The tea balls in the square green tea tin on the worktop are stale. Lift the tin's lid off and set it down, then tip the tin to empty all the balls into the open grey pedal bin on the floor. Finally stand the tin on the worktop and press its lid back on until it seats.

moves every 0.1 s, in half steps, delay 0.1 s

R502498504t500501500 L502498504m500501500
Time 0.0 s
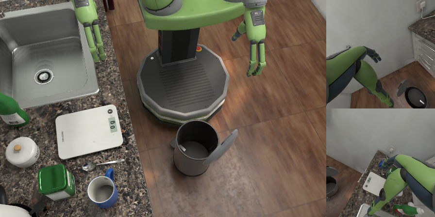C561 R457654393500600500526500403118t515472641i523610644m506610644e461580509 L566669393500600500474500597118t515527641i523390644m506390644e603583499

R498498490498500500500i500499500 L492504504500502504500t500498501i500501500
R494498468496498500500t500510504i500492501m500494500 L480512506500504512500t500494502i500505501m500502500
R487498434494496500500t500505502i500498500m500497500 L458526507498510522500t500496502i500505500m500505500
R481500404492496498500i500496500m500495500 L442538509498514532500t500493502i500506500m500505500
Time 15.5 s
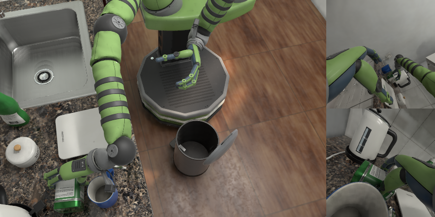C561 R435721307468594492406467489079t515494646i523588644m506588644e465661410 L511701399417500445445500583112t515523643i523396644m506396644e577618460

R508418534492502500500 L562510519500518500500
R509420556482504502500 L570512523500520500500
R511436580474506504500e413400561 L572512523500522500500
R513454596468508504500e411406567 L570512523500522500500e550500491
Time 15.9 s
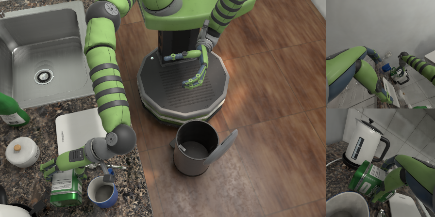C561 R436709311468594489406467491077t515496647i524588644m506588644e459650414 L519702402412500452452500588112t515523643i523396644m506396644e584617458

R519468606462508504500 L572512523500522500500
R521474614458510503500t501522503 L574514525500522500500
R523478618456510503500 L580514525500522502500
R525484618456512503500 L580514525500524502500e558510491
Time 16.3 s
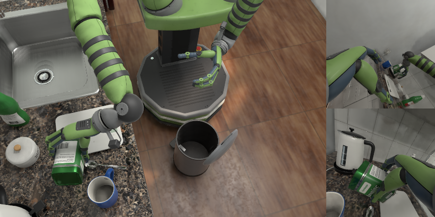C561 R439702326464589471407463503077t515496647i524588644m506588644e445634426 L530705406407501463463500593112t515523643i523396644m506396644e593617456

R527490612454512503500 L576512523500522502500e552510493
R529494606454512503500 L562510521498520500500
R529500600454512503500 L544508515498514500500
R531506594454512503500e512474512 L526504508
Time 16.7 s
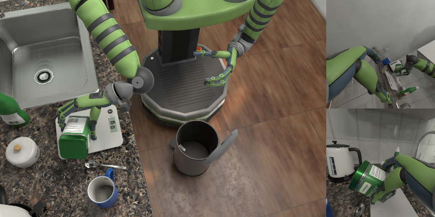C561 R443700344459577451409464518077t514496647i524587644m506588644e440624436 L542707410403500475475500597112t515523643i523396644m506396644e602618455

R533512590454512505500e530474500
R533514586454512505500e548474489
R535514584454512505500t502521503m499487498e554480481
R535514584454512503500e558488475
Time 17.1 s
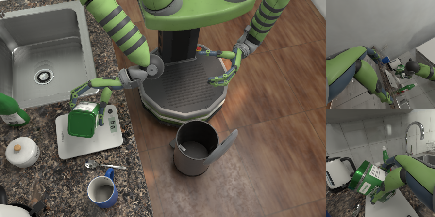C561 R448700358454560435411468533077t514496647i524587644m506588644e443619438 L545708411402500479479501598112t515523643i523396644m506396644e604619455

R535516584454512503500e564496469
R535516582454512505500e568504463
R533520582454512505500e575514457
R533524580454512505500e579524451
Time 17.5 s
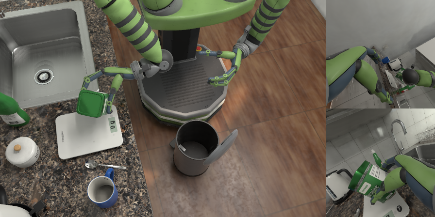C561 R453702371448540425415476546078t515495646i523587644m506588644e453617433 L545708411402500479479501598112t515523643i523396644m506396644e604619454

R529532578454512505500e583538445
R525546576454512505500e585554439
R517558572456512505500e587568437
R511566564460510504500e585574441
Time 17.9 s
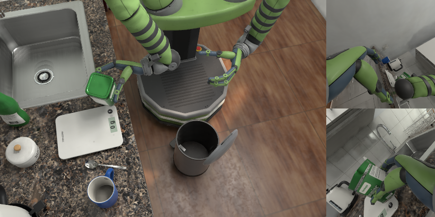C561 R457706383442518420418487556078t515495646i523587644m506587644e466622425 L545708411402500478478501598112t515523643i523396644m506396644e604619454

R507560552466508504500e579570451
R504550540474506502500e562558463 L500498504
R502534528482504502500e544542477
hold
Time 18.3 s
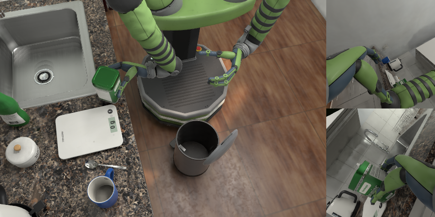C561 R459715393438499421421498562078t515495646i523587644m506587644e479634416 L545708411402500478478501598112t515523643i523396644m506396644e604619454

R502506508t502521502m500489498
hold
hold
hold
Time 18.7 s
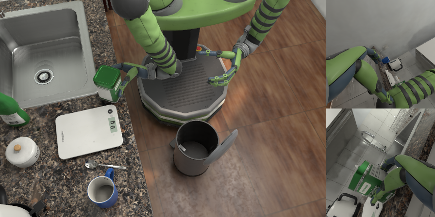C561 R459718395438496422422500562080t514492645i523587644m506588644e482637414 L545708411402500478478501598112t515523643i523396644m506396644e604619455

Rt503523505i498480498
R500498502
hold
hold
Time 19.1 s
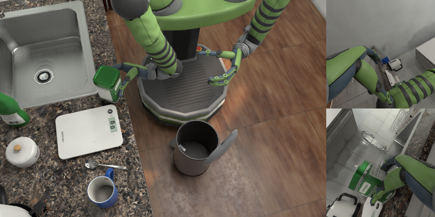C561 R459718394438496422422500562080t516493645i523587644m506588644e482637414 L545708411402500478478501598112t515523643i523396644m506396644e604619455

R498506502e508506496
R496514504e516510494
R494520504e524514492
R494522506t500522504i499479497e528514494
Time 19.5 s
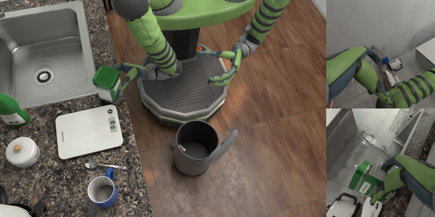C561 R458719394438496422422500562080t516493645i523587644m506588644e483637414 L545708411402500479479501598112t515523643i523396644m506396644e604619454

R496518504e528512494
R496516504t500516503i499484498m500492499e526510496
R498510504t501505501i500495500m500497500e518506496
Rt501499501i500501500m500501500
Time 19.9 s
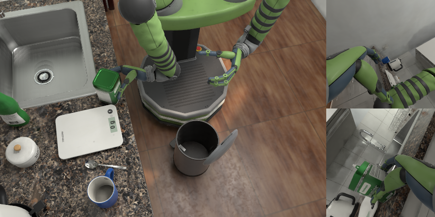C561 R457723395438496422422500562079t514494646i523587644m506588644e487639413 L545708411402500478478501598112t515523643i523396644m506396644e604619454

Rt501502501i500501500m500501500
Rt501505500i499502500m500502500
Rt500498498i499502500m500502500
Rt499493499i500507500m500507500
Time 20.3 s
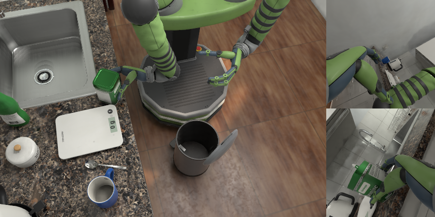C561 R457724395438496422422500562083t516492646i523590645m506590644e488640413 L545708411402500478478501598112t515523643i523396644m506396644e604619454

Rt499486498i500514499m500514499
Rt499484496i500512499m500512499
Rt500491497i500505499m500505499
Rt500499500
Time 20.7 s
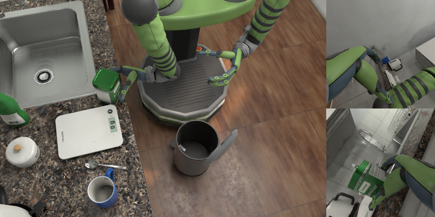C561 R457724395438496422422500562104t515483644i523601644m506601644e488640413 L545708411402500478478501598112t515523643i523396644m506396644e604619454

Rt500502500m500499500
Rt500502500i500499500
hold
R500496502502502500500
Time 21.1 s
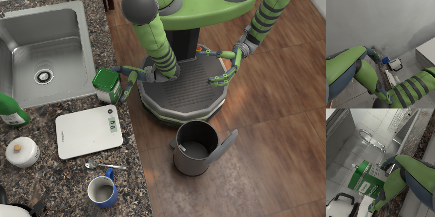C561 R457724395438496422422500562109t515479643i523603644m506603643e488640413 L545708411402500478478501598112t515523643i523396644m506396644e604619454

R502484502508500498500e512472512
R502468504514500494500e522442526
R506446506526500490500e525404548
R508432506534500488500e511380564
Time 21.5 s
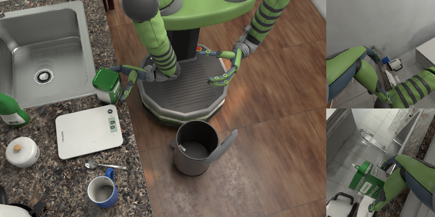C561 R457722395437499422422498563108t515479643i523602644m506603643e490636414 L545708411402500479478501598112t515523643i523396644m506396644e604619454

R506430506542500487500e487376576
R504436504544500485500e465386578
R500446500544500485500
R500454496544500485500
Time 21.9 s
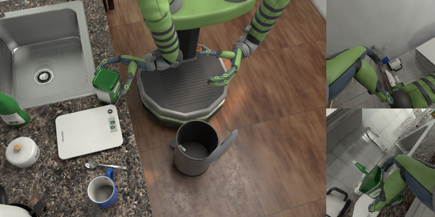C561 R458713396438521424422491561108t515479643i523602644m506603643e489616426 L545708411402500479479501598112t515523643i523396644m506396644e604619454

R498460494544500485500
R498462494546500485500 L498498500
R498462494546500485500 L480500492500502500500
R498462492546500485500 L458504479500506500500
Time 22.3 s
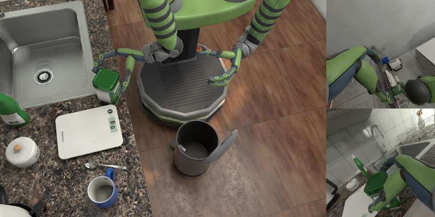C561 R458708395441543432421484559108t515479643i523602644m506603643e481603438 L545708411402500479479501598112t515523643i523396644m506396644e604619454

R496462492544500483500 L426508461500510500500e458516489
R496464492544500483500 L403512447500512500500e444522487
R496464492544500483500 L385512439500514500500e434528485
R496466492546500485500m500499500 L377514436500516500500e436534483
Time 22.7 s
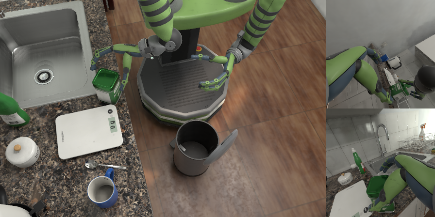C561 R458702395447567448418477553108t515479643i523602644m506603643e474595449 L535709406401500483483501599112t515523643i523396644m506396644e599621453

R498468492546498485500 L375514434500516498500e436538483
R498470492546498485500t500501500 L373514434500516498500e436544483
R498472492544498485500 L373514434500514498500e434548485
R496474492544500485500t500501500i500498500m500499500 L373516440500514500500e434554485
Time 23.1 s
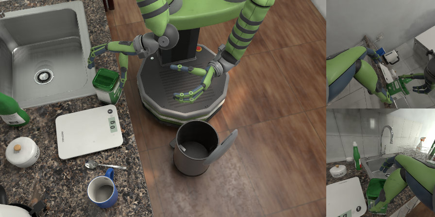C561 R458698394455583468416471545108t515480643i523602644m506602643e470592455 L514712395400500493493500600112t515523643i523396644m506396644e588627450

R496476494544500485500i500499500 L371520452500512500500e430556489
R496476494544500485500 L370522470500510500500e428558493
R496480496540500486500 L378524493e430550499
R498482496536500488500 L392522509500502500500e436542503
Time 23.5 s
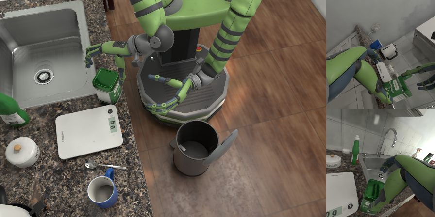C561 R457695394463592491413469538105t515481643i523601644m506601643e468592456 L492715387400500501501500600112t515523643i523396644m506396644e577637448

R500486496528500490500 L418518517e448532505
R500490498520500492500 L442514517500500500500
R500494500 L468508514
hold
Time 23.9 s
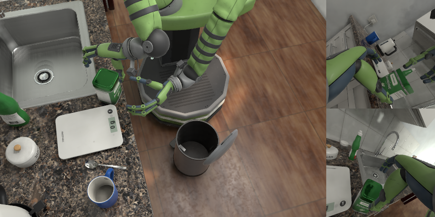C561 R457693393469595507411468532105t515481643i523601644m506601643e468593454 L477719389400499503503500600112t515523643i523396644m506396644e567643449

hold
hold
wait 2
R500518504 L484500506
R498540504 L466502512
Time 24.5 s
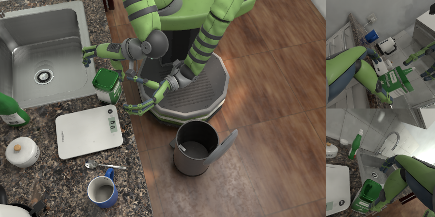C561 R457692393470595510410469531105t515481643i523601644m506601643e468594454 L474720390400500503503500600112t515523643i523396644m506396644e566643449

R496566506502500500500 L442504519500498500500
R496576504 L430506523
R498570506 L424504525e450518517
R500554504 L428506523500498498500
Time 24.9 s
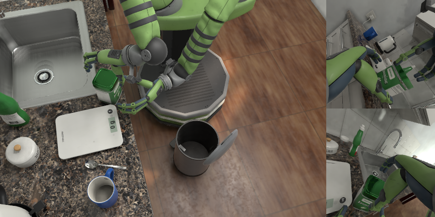C561 R456701394470595511410468531105t515481643i523601644m506601643e468596449 L466720392400500502502500600112t515523643i523396644m506396644e562645451

R502530504 L440504521
L456502515
L474500512
R502498502
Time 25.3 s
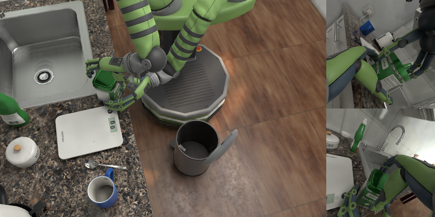C561 R456709394470595511410468531105t515481643i523601644m506601643e469599445 L455722395400501501501500600112t515523643i523396644m506396644e555648453

hold
Rt500503500i500497500m500497500 L502498502t500496500i500502500m500503500
Rt500504502i500494500m500495500 Lt500494500i500505500m500505500
Rt499504502m500495500 Lt500494500m500505500
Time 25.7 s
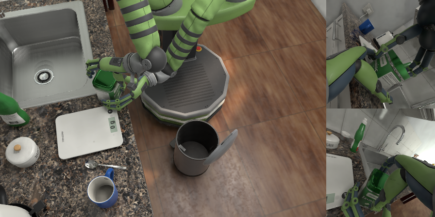C561 R456709394470595511410468531102t516483643i523599644m506600643e469599445 L454722396400501501501500600108t515520643i523397644m506397644e554648454

Ri500494500m500495500 Lt500496503i500505500m500505500
Rt500501501i500494500m500495500 Lt500494501i500505500m500505500
Rt500504499i500495500m500495500 Lt500493499i500505500m500505500
Rt500506498i500495500m500495500 Li500505500m500505500
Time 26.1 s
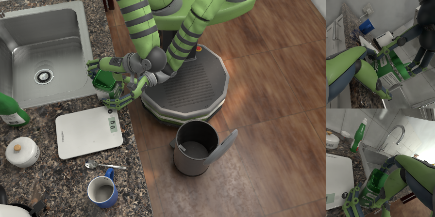C561 R456709394470595511410468531092t515485645i523592643m506593643e469599445 L454722396400501501501500600093t515512645i523404644m506404644e554648454

Ri501500500m500495500 Li500505500m500505500
Rm500495500 Li500505500m500505500
Rt501508504i500494500m500497500 Li500505500m500505500
Rt501519508i499484499m500491499 Lt500495499i500505500m500505500
